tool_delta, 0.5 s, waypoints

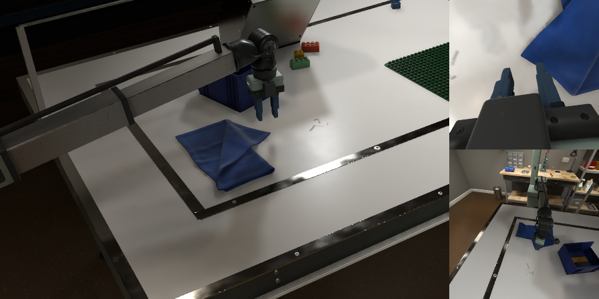R 41 927 1596, 0 100 0, -97 0 -26, 36. Camera 993, -5 54 84, 100 9 0

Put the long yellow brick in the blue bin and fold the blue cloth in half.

R507505549500500500500
